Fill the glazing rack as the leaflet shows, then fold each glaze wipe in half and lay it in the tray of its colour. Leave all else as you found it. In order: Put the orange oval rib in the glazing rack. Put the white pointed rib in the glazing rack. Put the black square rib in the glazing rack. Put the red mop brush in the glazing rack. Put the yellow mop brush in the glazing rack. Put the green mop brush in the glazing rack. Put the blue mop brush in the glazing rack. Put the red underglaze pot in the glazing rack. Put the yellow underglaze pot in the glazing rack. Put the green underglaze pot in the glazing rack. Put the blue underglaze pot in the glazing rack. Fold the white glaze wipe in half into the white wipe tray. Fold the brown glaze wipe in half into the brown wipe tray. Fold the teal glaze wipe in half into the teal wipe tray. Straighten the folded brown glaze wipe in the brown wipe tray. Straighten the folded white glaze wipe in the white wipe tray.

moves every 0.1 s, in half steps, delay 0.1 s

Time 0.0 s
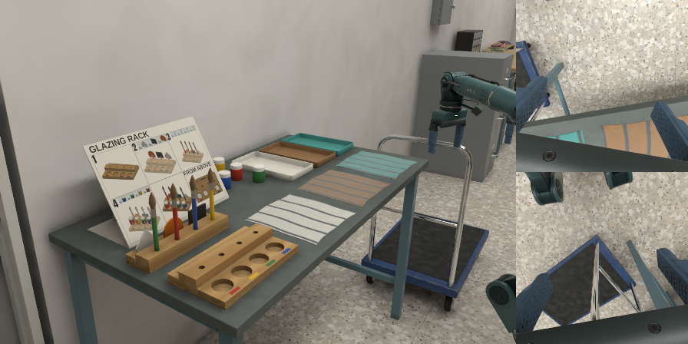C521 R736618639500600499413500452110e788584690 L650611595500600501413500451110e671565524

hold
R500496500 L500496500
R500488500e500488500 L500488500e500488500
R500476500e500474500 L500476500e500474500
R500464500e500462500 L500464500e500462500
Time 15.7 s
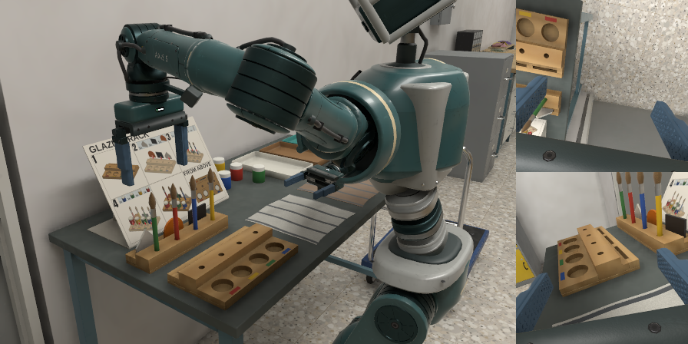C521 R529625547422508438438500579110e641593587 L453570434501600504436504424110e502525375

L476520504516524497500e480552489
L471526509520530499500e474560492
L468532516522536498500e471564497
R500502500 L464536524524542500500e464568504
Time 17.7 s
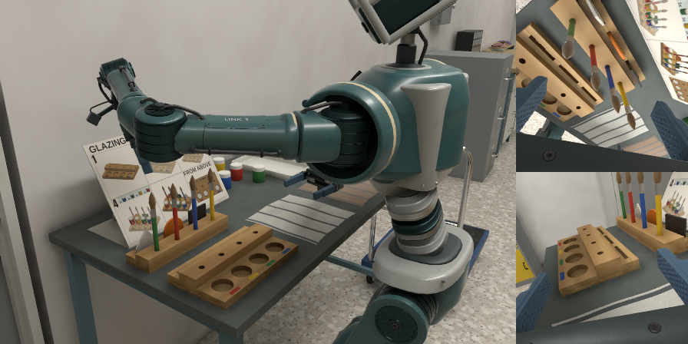C521 R529626547422508438438500579110e641594586 L434588510520597516494485599110e458551433

L507474554492554524500e508450568
L503476544491546520500e512454557
L502478534491540518500e514462546
L500478526493532515500e512468536
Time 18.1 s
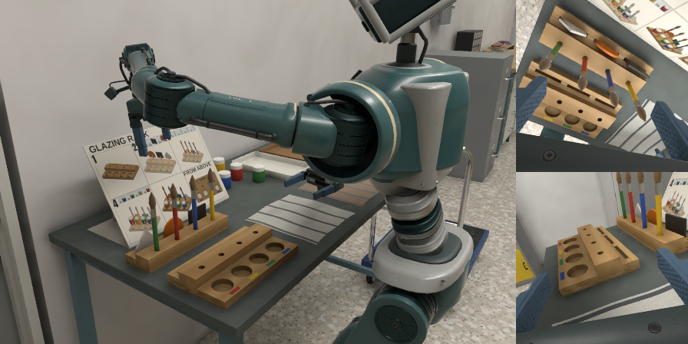C521 R529626547422508438438500579110e641594586 L435583520508600504533494594110e460541448

L501482520494522511500e511476527
L500488512497514509500e507484517
L499494506499508504500e503492508
hold
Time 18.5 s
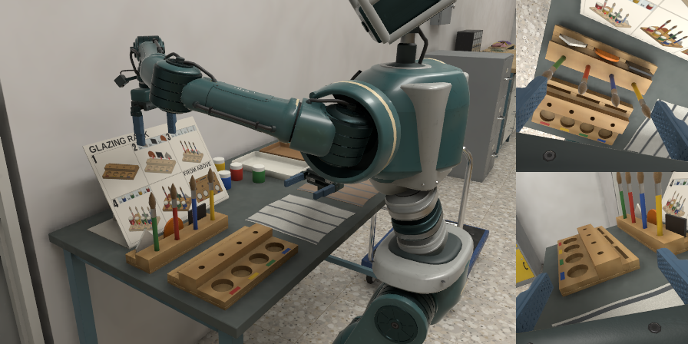C521 R529626547422508438438500579110e641593586 L436579524500600500547500588110e462535454

hold
hold
hold
L505514503500502498495
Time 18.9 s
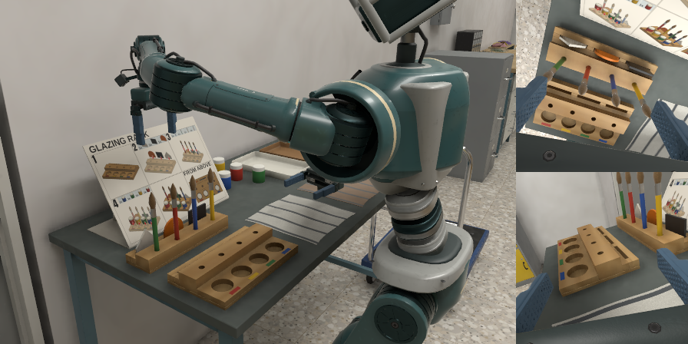C521 R529626547422508438438500579110e641593586 L436579524500600500548500588110e462535454

L507528507497506494483
L508548509494510491500
L510564510492512489486
L510578510492512487500
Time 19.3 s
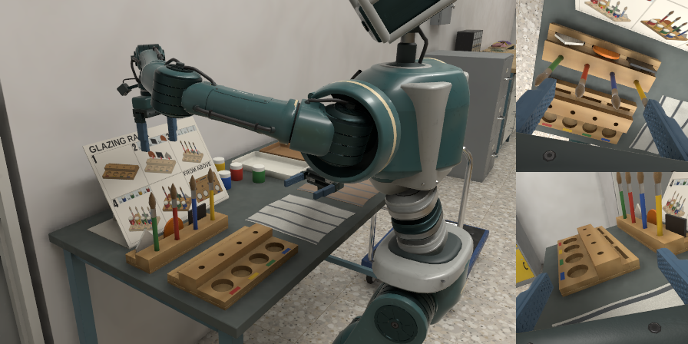C521 R529626547422508438438500579110e641593586 L437588526506600496553500585085e462540458

L509580507494510489497
L507580503495508493500e500534514
L506578501497506496500e499530508
L506580501
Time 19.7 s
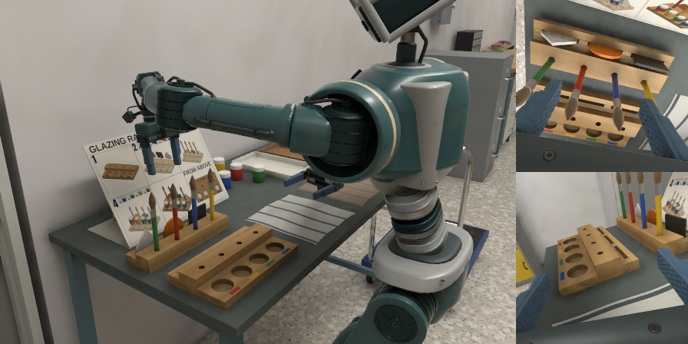C521 R529625547422508438438500579110e641593586 L439603527511599491558500581082e462547461

L506582499
L504580497
L504578497
L502574500
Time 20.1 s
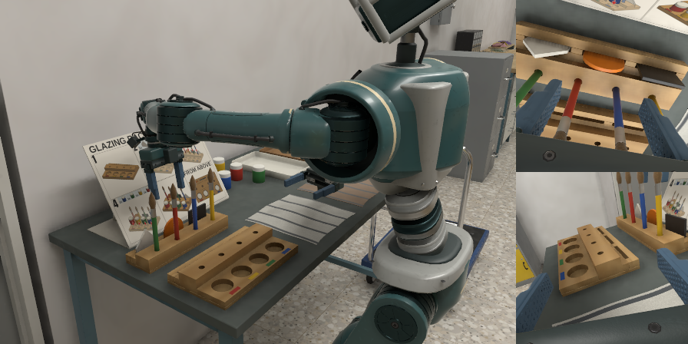C521 R529626547422508438438500579110e641593586 L440620526512599491559500581082e461555462

L502570500e504528510
L502556500
L502538498
L500518500
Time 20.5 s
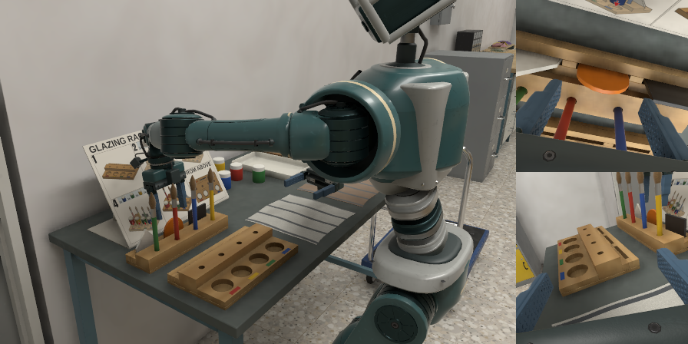C521 R529626547422508438438500579110e641593586 L440633526512599491559500581082e462561463

hold
hold
hold
L500502500
L500506498
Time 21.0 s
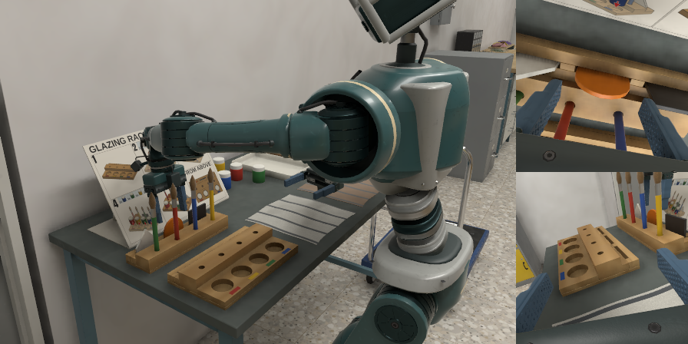C521 R529626547422508438438500579110e641593586 L440635526512599492559500581082e462562463

L502510498
L500510500
L500512500
L500512500
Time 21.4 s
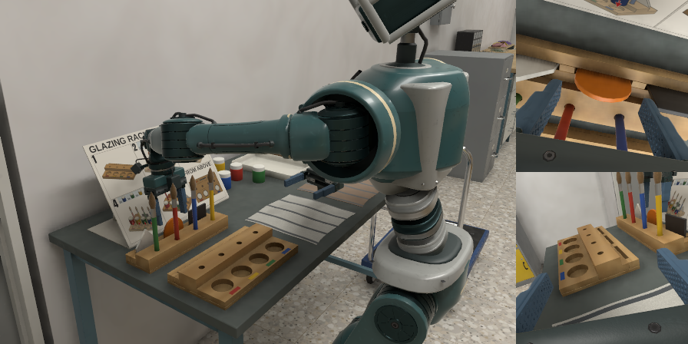C521 R529626547422508438438500579110e641593586 L440637526512599491559500581082e462563463

L500512500
L500512500500500500503
L502512500
L502512500500500500497
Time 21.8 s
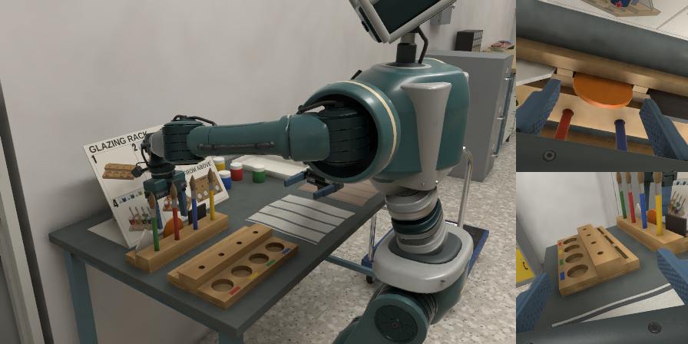C521 R529626547422508438438500579110e641593586 L441640526512599491559500581085e463565464

L500512500
L500512500
L500512500
L500512500
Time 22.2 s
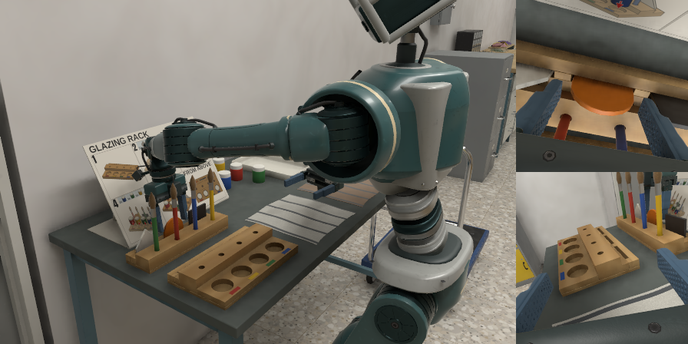C521 R529626547422508438438500579110e641593586 L441642526512599491559500581081e463566464

L500512500
L502512500
L502512500
L500512500
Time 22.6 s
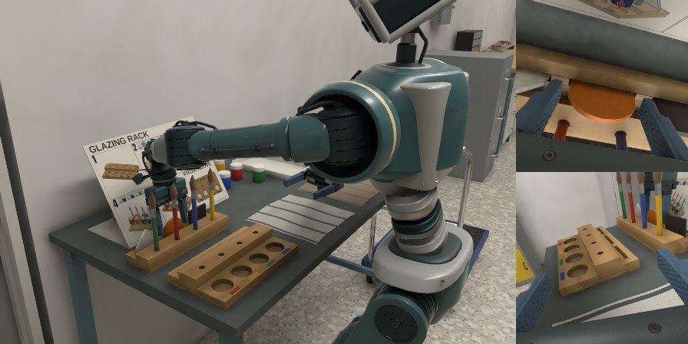C521 R529626547422508438438500579110e641593586 L441644526512599491559500581081e463568465

L500510500
L502510500
L502508500
hold
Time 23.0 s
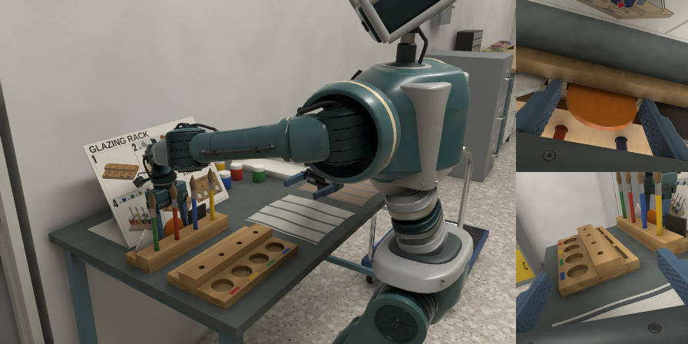C521 R529626547422508438438500579110e641593586 L441647526512599491559500581081e464569465

hold
L500500500500500500479
hold
hold
hold
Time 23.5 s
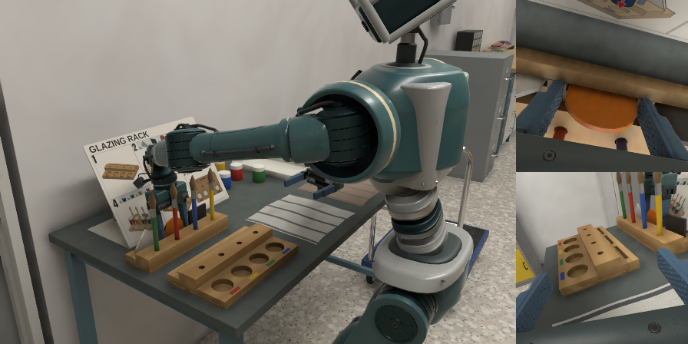C521 R529626547422508438438500579110e641593586 L441647526512599491559500581070e464569465

hold
hold
L500484500
L500464500
L500438500498502500500
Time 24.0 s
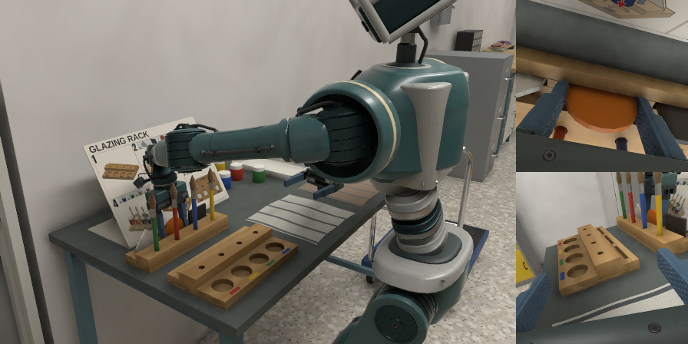C521 R529626547422508438438500579110e641593586 L441646526512599491559500581069e464569465

L500418502e490452491
L501406504e492446491
L499402504e495448493
L497400505e497452494
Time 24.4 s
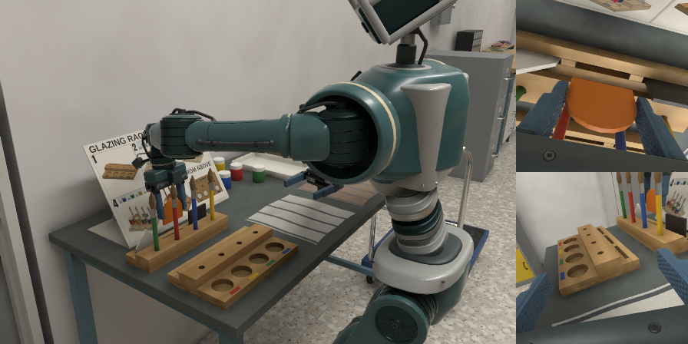C521 R529625547422508438438500579110e641593586 L441627527511599491560501580069e461557462

L496404503e500454498
L494402503e502452502
L494406501500498500500e504456501
L497416496500488500500e503462493
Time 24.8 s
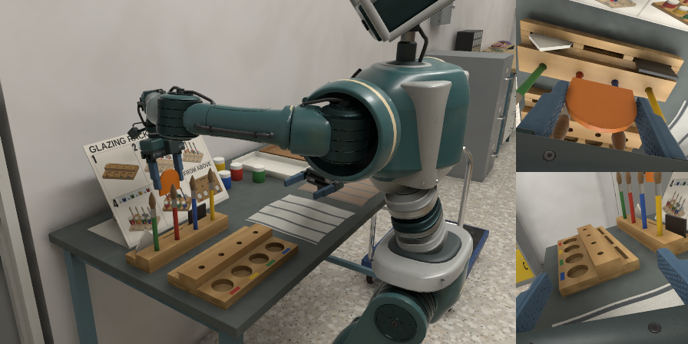C521 R529626547422508438438500578110e641594586 L440607527511599491559501580069e462548462

L501430492500476502500
L504456487500468502500
L506474485500464502500
L505486483498462502500
